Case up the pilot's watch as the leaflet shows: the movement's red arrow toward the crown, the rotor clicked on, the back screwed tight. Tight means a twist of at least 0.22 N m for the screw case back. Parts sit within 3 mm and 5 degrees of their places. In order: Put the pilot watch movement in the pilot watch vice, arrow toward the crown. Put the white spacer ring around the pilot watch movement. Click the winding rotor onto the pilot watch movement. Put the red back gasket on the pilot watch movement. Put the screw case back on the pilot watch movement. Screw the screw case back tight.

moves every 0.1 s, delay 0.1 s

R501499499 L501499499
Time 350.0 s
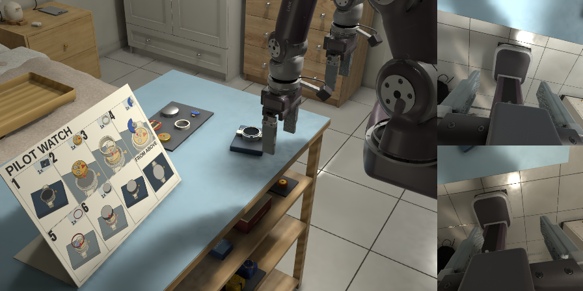C533 R575647547500600500553500585094e590524532 L530653481500600500553500585094e544530461

B500500502
B500498507
B500496514
B500495521
B500493527
B500491534
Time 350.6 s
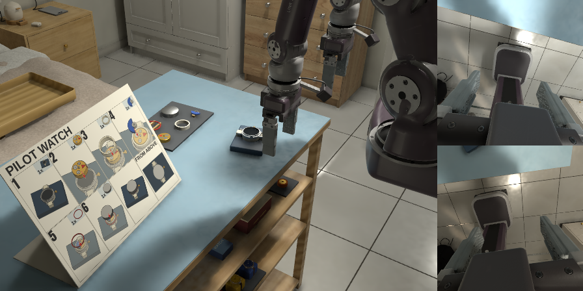C533 R572647547500600500550500587094e588523532 L530653479500600500550500587094e545530460

B500489541
B500488547
B500487553
B500486559
B500484564
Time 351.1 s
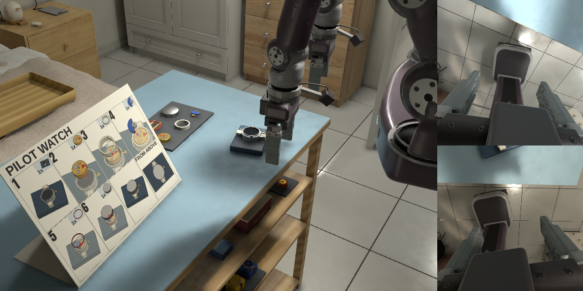C533 R560647544500600500536500593094e578523532 L529653471500600500536500593094e547530454

B500482569
B501482572
B501481576
B500480579
B500479581
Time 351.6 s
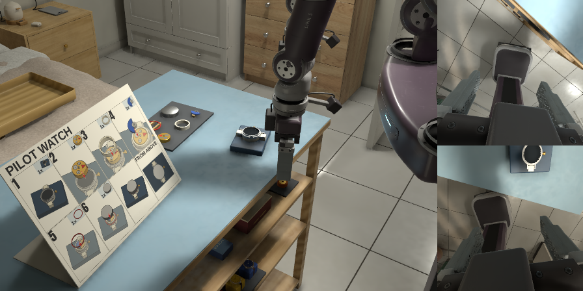C533 R542647536500600500511500599094e563524529 L531652458500600500511500599094e552530446

B501479583
R501499499 B501479586
B501478587
B501478587
B501478585
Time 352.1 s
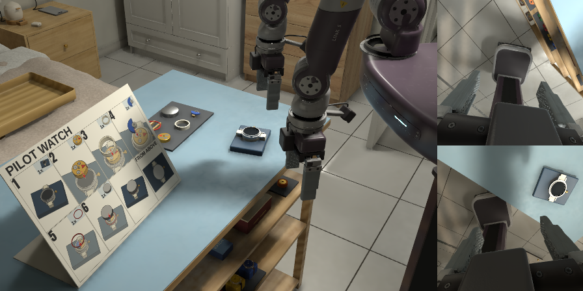C533 R524647520500600500479500598094e546524520 L538653442500600500479500598094e562530438

B501479585
B501479584
B500479582
B500480579
B501481575
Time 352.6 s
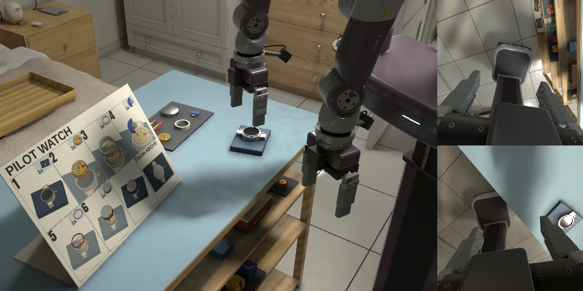C533 R512647500500600500450500587094e532524507 L549653430500600500450500587094e573530433

B501482571
B500483568
B500484563
B500485557
B500487552
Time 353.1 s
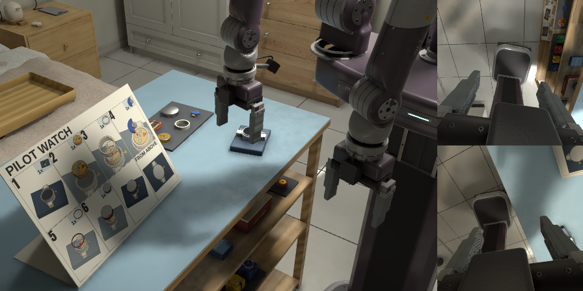C533 R506647481500600500429500571094e525524493 L560653423500600500429500571094e583530432

B500489547
B500490541
B500491534
B500493527
B500495520
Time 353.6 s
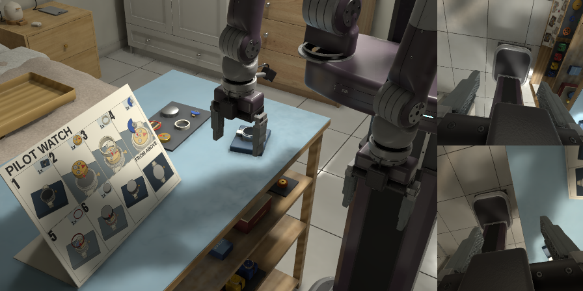C533 R506647468500600500419500558094e522524483 L569653420500600500419500558094e590530433

B500497513
B500498506
hold
hold
hold
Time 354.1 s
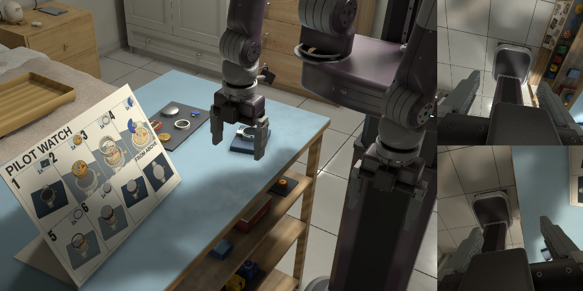C533 R506647465500600500416500555094e521523480 L571653419500600500416500555094e591530433

R501502501e500504500 L501503501e500504500
R501509501e500510500 L501510501e500510500
R501518500e499518499 L501517500e500518499
R501524500e498524497 L501523500e498523498
R501526500e497526497 L501526500e497526498
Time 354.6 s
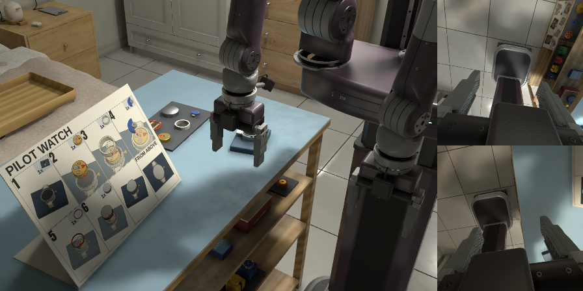C533 R506653465500600500416500555094e521528480 L571658419500600500416500555094e591534433

R501523500e499524498 L501524501e498524499
R501521501e500522500 L502521501e500522500
R501520501e500521501 L502520501e501521500
R502520501e500521500 L501520501e500522500
R501517500e502519501 L501518500e501519501
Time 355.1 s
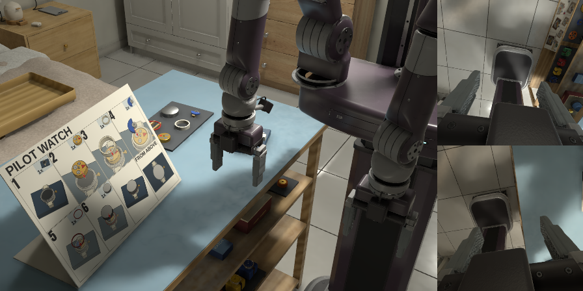C533 R506666465500600500416500555094e520540479 L571671419500600500416500555094e590547432

R501511500e504514504 L501511500e504514502
hold
hold
hold
hold
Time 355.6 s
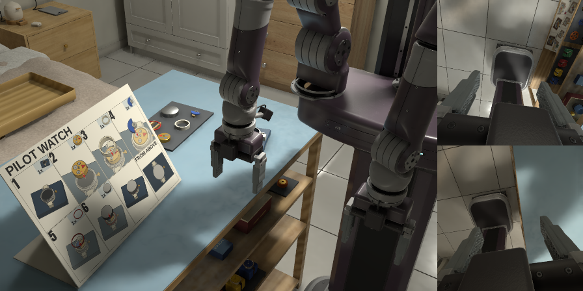C533 R506670465500600500416500555094e522546480 L571675419500600500416500555094e592552433

hold
R497502513500501500460
R492504527500502500500
R488506540500503500500
R484507548500503501500
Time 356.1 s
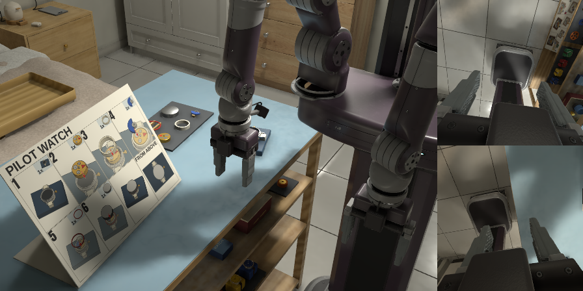C533 R503671472500600500417500556054e519546483 L571675419500600500416500555094e591552433

R483508552500503501500
R483508553501504500500
R482508553501504500500
R482507553501503501500
R481507552500503501500
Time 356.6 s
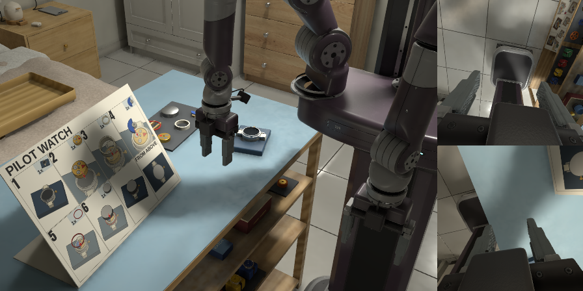C533 R493676499500600500421501561054e506549500 L571675419500600500416500555094e591552433

R480507552
R477508552
R478510551
R477511551
R476511549502499501500
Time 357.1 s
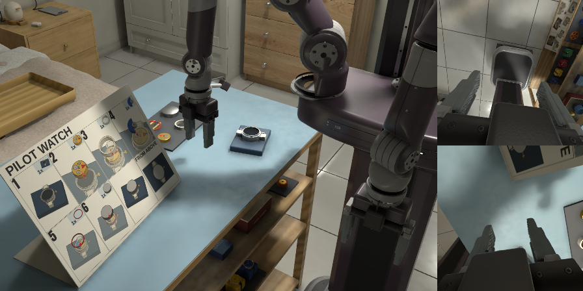C533 R481681525500600499422501563054e499555522 L571675419500600500416500555094e591552433

R474512548502498501500
R472513547501497501500
R471513546501496500500
R469513545501495500500
R470513543501495501500
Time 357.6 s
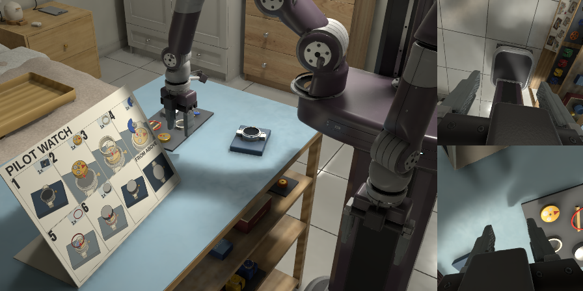C533 R466688550501600499419501559054e493566538 L571675419500600500416500555094e591552433

R472512541501495501500
R478509532501496501500
R486506522
R493503511501499501500
hold
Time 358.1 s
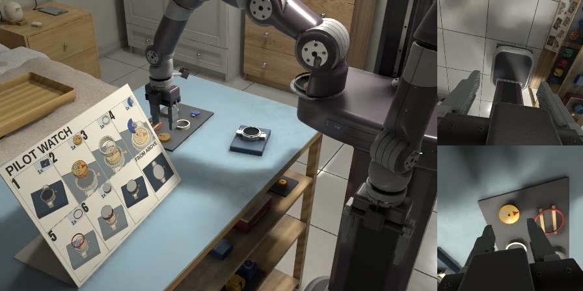C533 R454694566501600499416501554054e490579548 L571675420500600500416500555094e591552433

hold
hold
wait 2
R501498500
hold
R502498499
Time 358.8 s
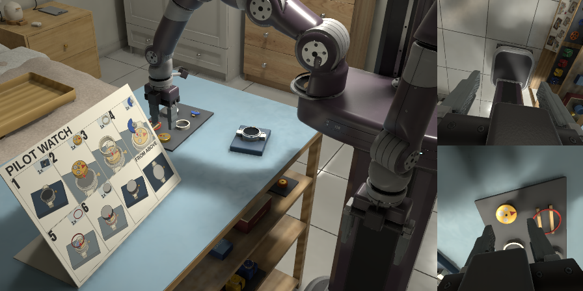C533 R453694566500600500415500553054e490579548 L571675419500600500416500555094e591552433

hold
hold
hold
R500506497500499500500
R499513494500498500500
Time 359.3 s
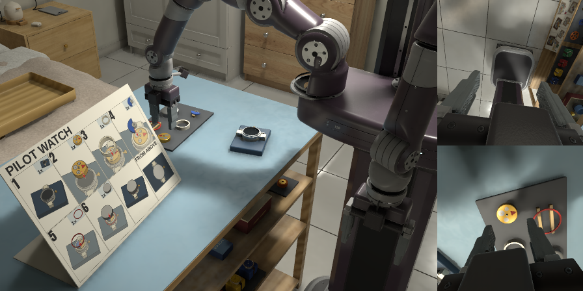C533 R453694566500600500415500553054e490579548 L571675419500600500416500555094e591552433

R499517492500498500500
R499517494
R500515497
R502511499
R502506499
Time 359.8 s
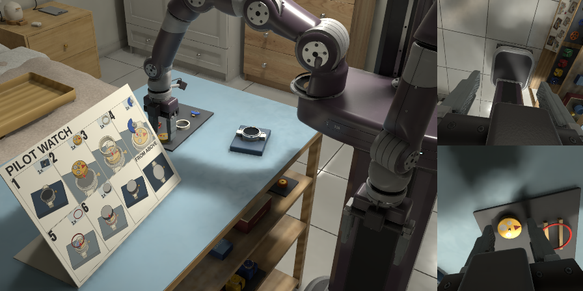C533 R453703563500600500414500551054e487586547 L571675419500600500416500555094e591552433

R501501500
hold
R501498500500499500476
hold
R501499500
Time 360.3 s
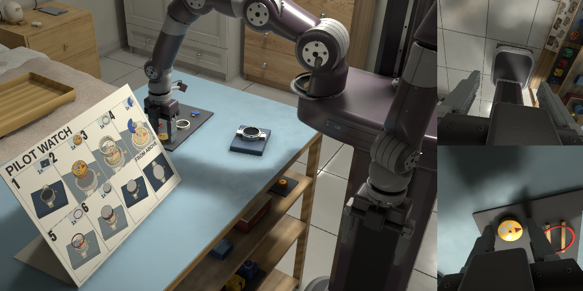C533 R453703563500600500414500551041e487587547 L571675419500600500416500555094e591552433

hold
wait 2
R501487500500500501490
R503474500500502501500
R515466500500509500500
R529467500500518499500
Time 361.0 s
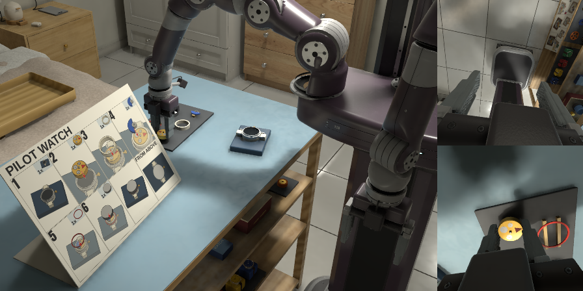C533 R453699563499600500414499552038e488583547 L571675420500600500416500555094e591552433

R542476500500527499500
R552488500500534499500
R555495500500537500500
R555495500499538500500
R555495499499537499500
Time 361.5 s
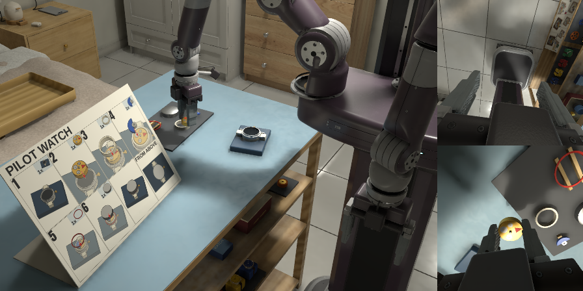C533 R474689564499600501450499587038e499567549 L571675419500600500416500555094e591552433

R555495499500537499500
R556496499500537499500
R556498500499535499500
R554501499499529499500e522498523 Le501500500
R550505499500523500500e520502525 Le501500501
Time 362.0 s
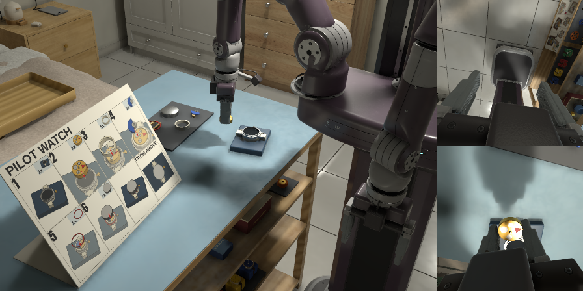C533 R503687564499600500514500599038e512561556 L571675419500600500416500555094e591552433

R538506498500515500500
R525505499500509499500
R513502499500504499500
hold
hold
